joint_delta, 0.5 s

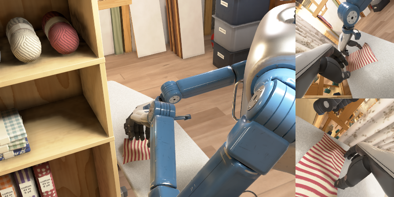R joints 12 48 -38 104 25 -47 17, 656 -321 902, 9 -13 -99, 91 41 3, 110, tips 22 2 178, 30 132 179, 5 134 178, -18 130 172, -39 132 153. L joints 28 15 -62 113 13 -72 18, 565 -147 1030, 17 1 -99, -64 76 -10, 24, tips 21 -44 176, 30 -89 178, 5 -89 178, -17 -90 173, -39 -92 155. Torso joints 641. Camera 85 985 2028, 32 -78 -54, -93 -36 -5

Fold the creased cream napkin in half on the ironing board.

R504508501486515519489507t499494499i499504499m500502499r500507500l500504498 L500500500500500500500501t500499500
